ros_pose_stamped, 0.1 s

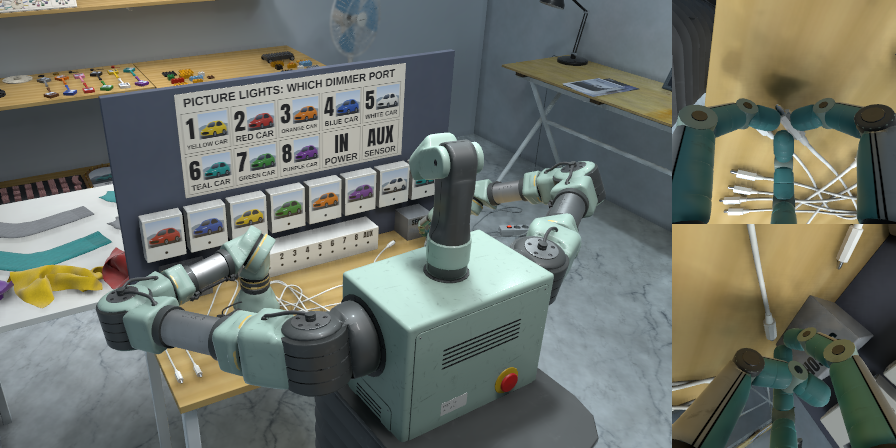R 628 -465 37, 66 -3 -75, 75 -3 66, 17, tips 0 27 102, 5 5 147, -13 6 148. L 434 138 26, 0 0 -100, 67 75 0, 12, tips 0 15 132, 11 -6 132, -12 -7 132. Base. Camera -626 583 924, 76 -45 -47, -51 -86 0
right_pose: {position: {x: 0.6281, y: -0.4647, z: 0.0367}, orientation: {x: 0.677, y: 0.646, z: 0.243, w: 0.256}}
right_gripper: {position: 0.0167}
right_thumb: {thumb_x: 0.0000, thumb_y: 0.0274, thumb_z: 0.1020}
right_index: {index_x: 0.0050, index_y: 0.0053, index_z: 0.1469}
right_middle: {middle_x: -0.0129, middle_y: 0.0063, middle_z: 0.1476}
left_pose: {position: {x: 0.4340, y: 0.1376, z: 0.0264}, orientation: {x: 0.357, y: 0.934, z: 0.001, w: 0.001}}
left_gripper: {position: 0.0118}
left_thumb: {thumb_x: 0.0000, thumb_y: 0.0148, thumb_z: 0.1320}
left_index: {index_x: 0.0112, index_y: -0.0059, index_z: 0.1325}
left_middle: {middle_x: -0.0122, middle_y: -0.0074, middle_z: 0.1320}
base: {forward: 0.0000, left: 0.0000, turn_left: 0.000}

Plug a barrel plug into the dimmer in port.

right_pose: {position: {x: 0.6285, y: -0.4647, z: 0.0366}, orientation: {x: 0.677, y: 0.646, z: 0.243, w: 0.255}}
right_gripper: {position: 0.0169}
right_thumb: {thumb_x: 0.0000, thumb_y: 0.0273, thumb_z: 0.1017}
right_index: {index_x: 0.0072, index_y: 0.0041, index_z: 0.1470}
right_middle: {middle_x: -0.0123, middle_y: 0.0071, middle_z: 0.1472}
left_pose: {position: {x: 0.4341, y: 0.1378, z: 0.0265}, orientation: {x: 0.357, y: 0.934, z: 0.001, w: 0.001}}
left_gripper: {position: 0.0000}
left_thumb: {thumb_x: 0.0000, thumb_y: 0.0127, thumb_z: 0.1310}
left_index: {index_x: 0.0108, index_y: -0.0038, index_z: 0.1318}
left_middle: {middle_x: -0.0111, middle_y: -0.0048, middle_z: 0.1302}
